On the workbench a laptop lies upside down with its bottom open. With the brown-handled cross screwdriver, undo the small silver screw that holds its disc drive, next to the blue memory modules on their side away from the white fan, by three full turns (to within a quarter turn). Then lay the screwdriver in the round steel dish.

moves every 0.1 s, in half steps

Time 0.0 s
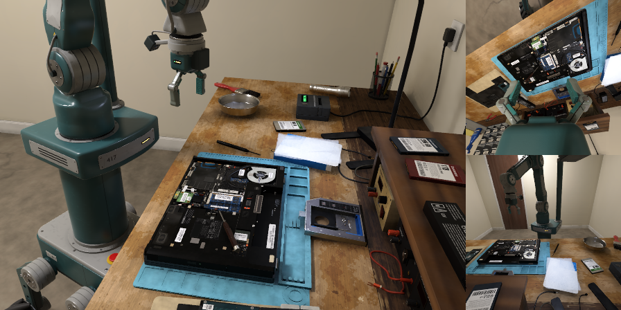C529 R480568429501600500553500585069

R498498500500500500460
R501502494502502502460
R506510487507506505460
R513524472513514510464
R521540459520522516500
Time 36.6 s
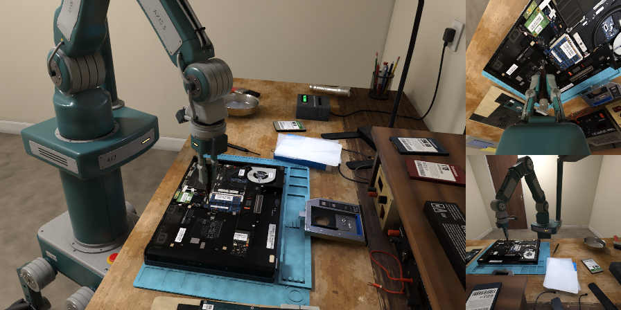C529 R490602411500600500581500558009

R502496502498584500500
R500498502500584498500
R500498500500586498500
R502496498500586500500
R502496498500584500500
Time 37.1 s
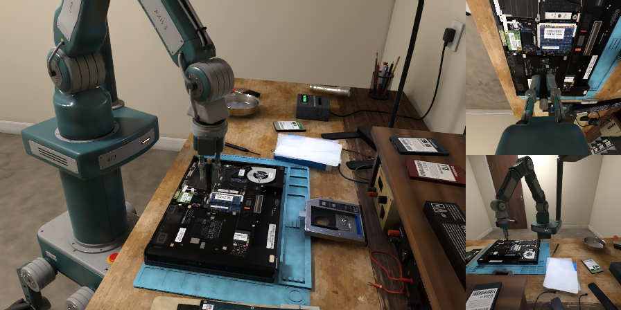C529 R491602411500600500600500490009

R502498498500584500500
R502498498500586500500
R502496498500586500500
R502496498498584500500
R500498496498584500500
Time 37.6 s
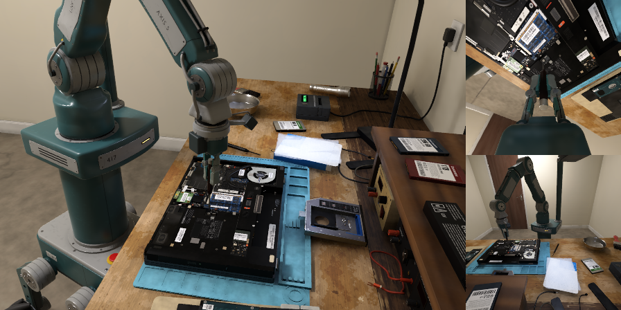C529 R492602410500600500556500417009

R500498496500584500500
R498496496500584500500
R498496496500586500500
R498498496500580500500
R498500496500550500500
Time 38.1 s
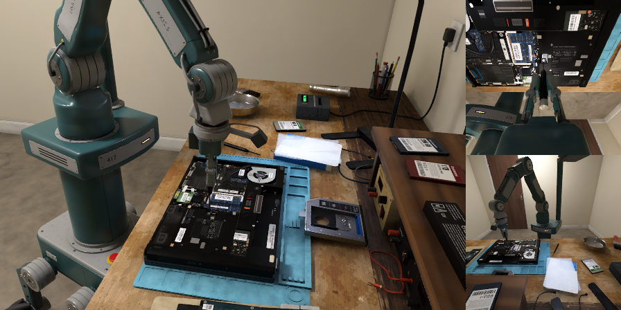C529 R492602409500600500481500402009

R498500498
hold
hold
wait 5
R498500500
R498502500
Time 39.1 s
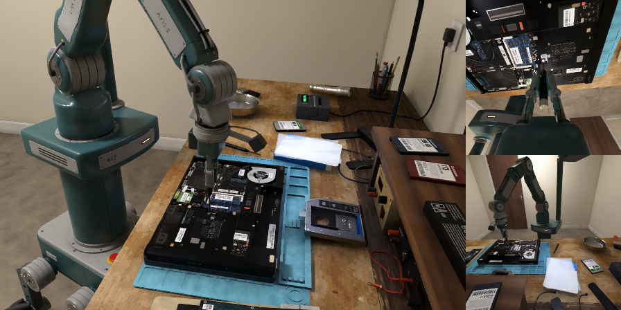C529 R492603409500600500474500403009

R498504500
R498504500
R498506500
R498504502
R498504502
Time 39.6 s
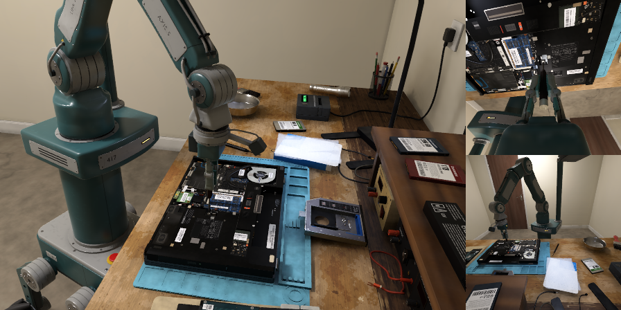C529 R492604409500600500474500403009

hold
hold
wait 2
R496504502500466500500
R497504504500432500500
R497504506500418500500
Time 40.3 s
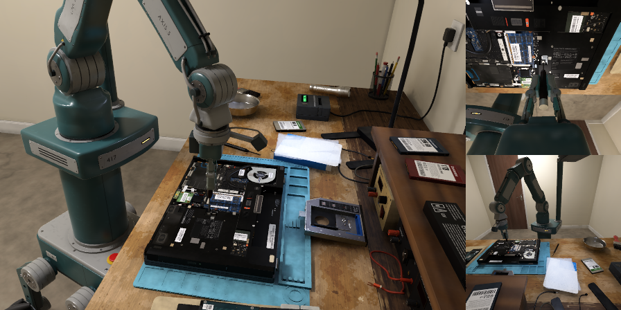C529 R492604409500600500498500400009

R497504506500418500500
R497504504502416500500
R495504505502416500500
R495504505502416500500
R495504505500416500500
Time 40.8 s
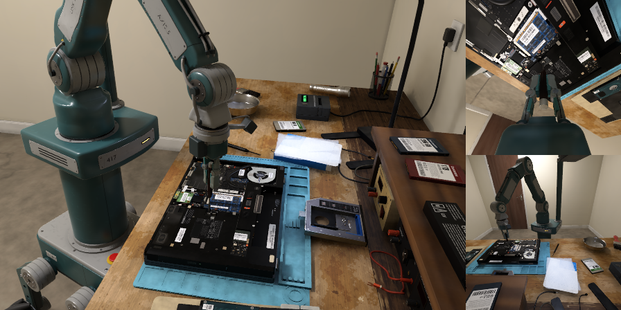C529 R492604410500600499563499422009

R492504503502416500500
R492504503502416500500
R492504503500418500500
R494504503500418502500
R494504503500416502500
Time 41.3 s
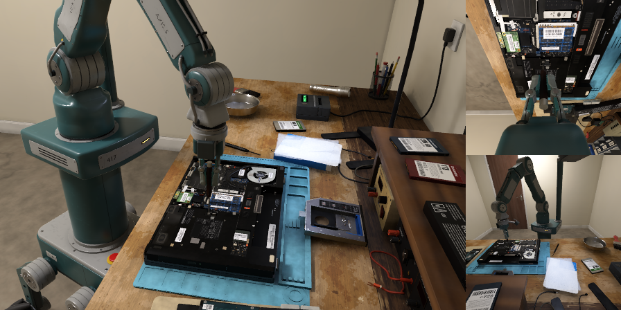C529 R491604411500600499600500495009

R492504501502416500500
R492504499502416500500
R492504499502416500500
R492504499500416500500
R494504499500416500500
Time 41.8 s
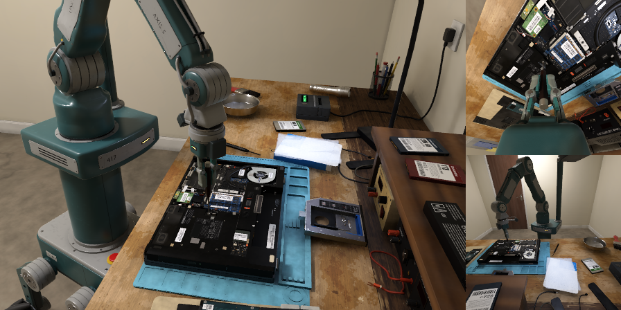C529 R490604411501600500579499561009

R496504499500416502500
R496504497500416502500
R496504497500418500500
R496504499500422500500
R496504499500450500500
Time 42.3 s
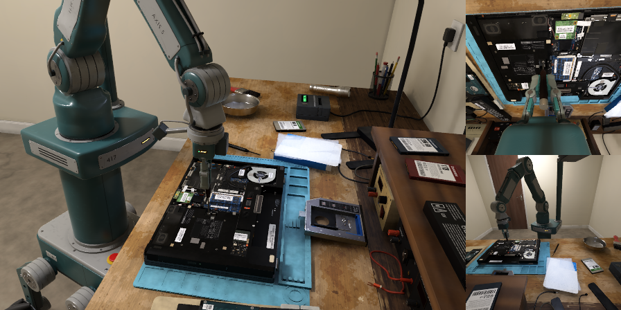C529 R489604410500600500515500599009

hold
R496504500500496500500
hold
hold
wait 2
R498490502
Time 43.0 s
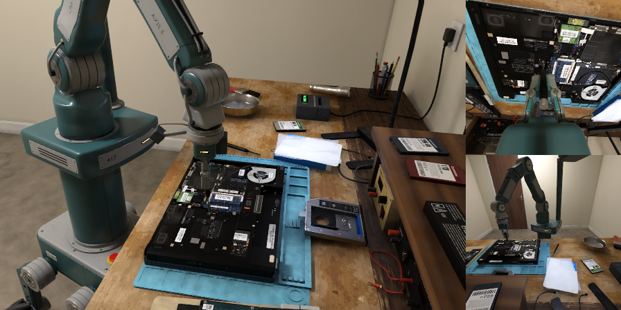C529 R489604409501600500501500600009

R498476500
R498458500
R498450500
R498454500
R498464500
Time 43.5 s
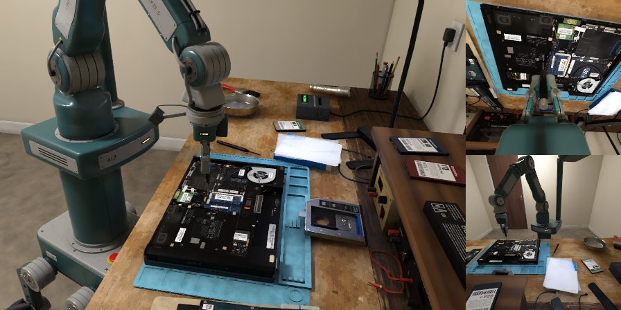C529 R489594410500600500500500600009

R498478500
hold
hold
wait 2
R500498514500504502500
R502498532502510504500
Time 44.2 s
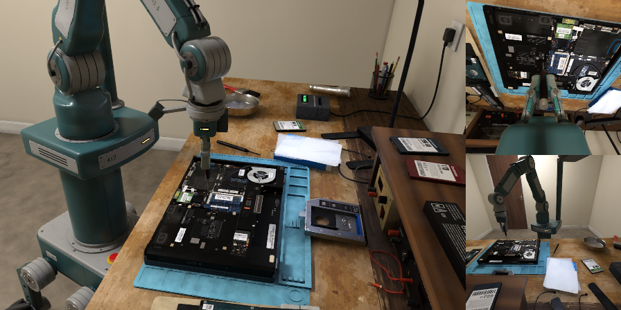C529 R489593410500600500501500600009

R505498558503518506500
R508500582503526508500
R508500600505530509500
R509500608505532511500
R510500612505534511500
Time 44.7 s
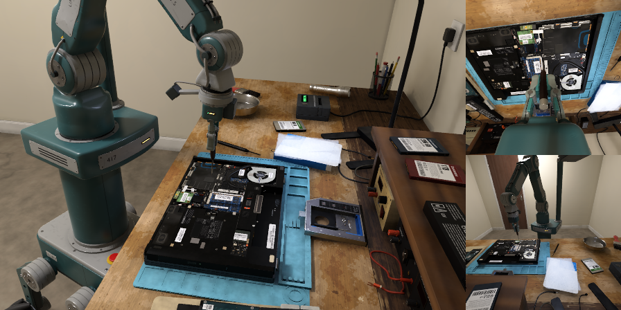C529 R492593430493600504522498598009

R512500611505536511500
R512500611507536511500
R512502611507536511500
R510502612507536511500
R510500612507534511500
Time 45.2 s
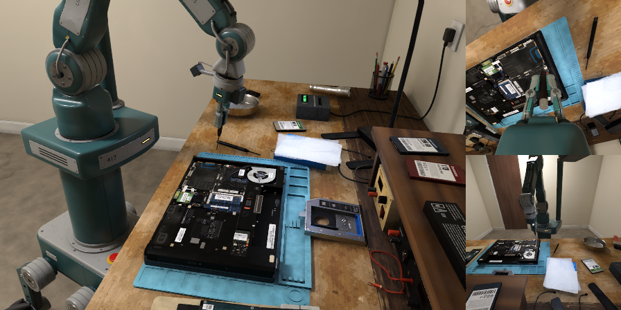C529 R496595463484598513556498583009

R512500611507534511500
R512500611507536511500
R512502609509536509500
R512500609511534507500
R512500611513534504500
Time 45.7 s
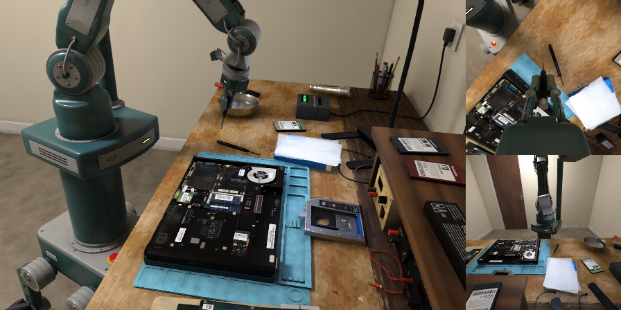C529 R499596491481595523577500564009

R512500613512536502500
R512500611512536502500
R514500611514536502500
R514500611514536502500
R514500611514536502500
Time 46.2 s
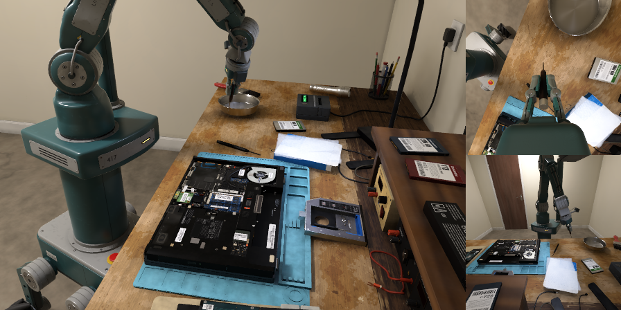C529 R504597524489591540595498532009

R514500611514536502500
R516500611514534502500
R516500611512534502500
R514500609512536500500
R513500603512534500500
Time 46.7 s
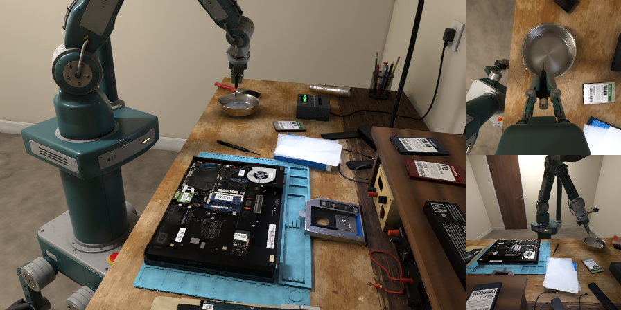C529 R508598555501586552600499500009

R511500591512530500500
R510498565510522501500
R505496542506514499500
R502494520
R500496504502502500500
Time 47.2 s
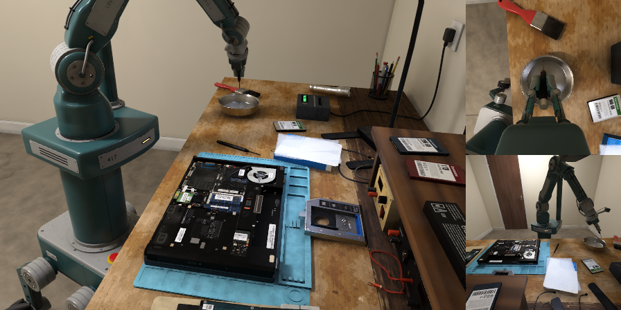C529 R510598571510582556598500483009

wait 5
R498498498
hold
hold
hold
R498510500
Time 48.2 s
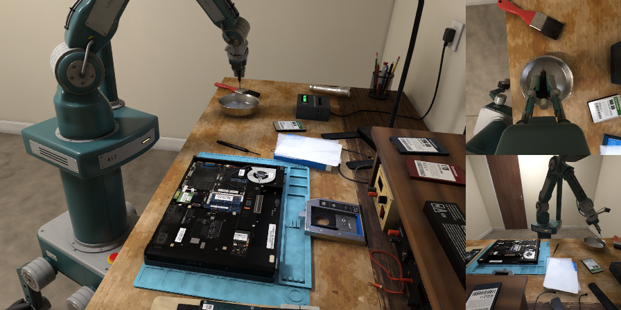C529 R510598570510582557598500482009

R500524500
R502536502
R504542503
R503540506
R500532502
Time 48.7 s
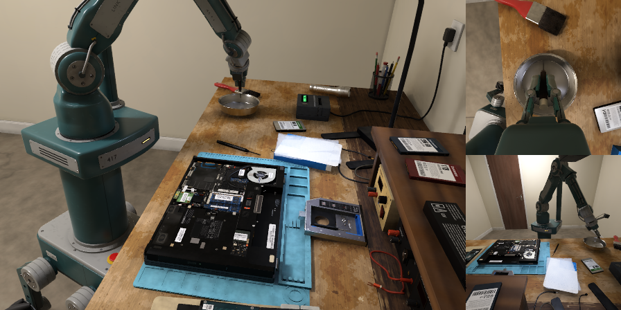C529 R511608571510582557598501482009

R497526492
R496524480
R495526474
R493532473
R493536475
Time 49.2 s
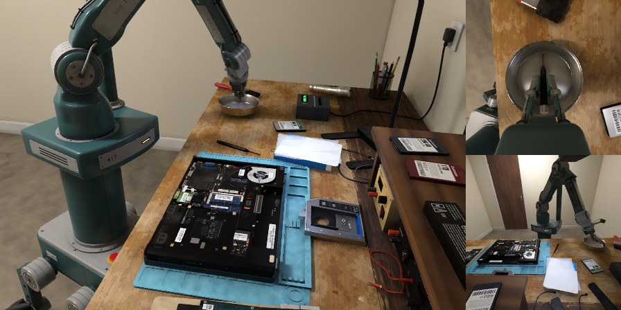C529 R511617567510582557598500482009

R494534481
R496530486
R497526490
R497520494
R498514496
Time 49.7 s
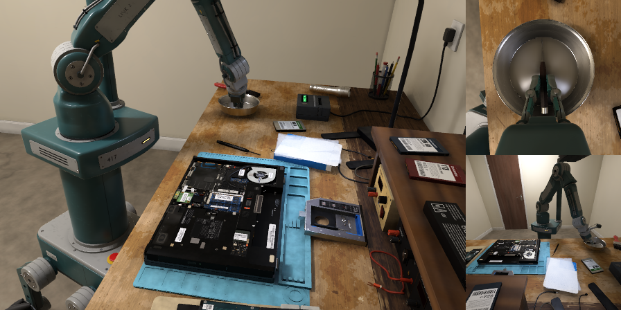C529 R510625563510582557598500483009

hold
hold
R498496498500500500500
hold
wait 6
R498496498500500500514
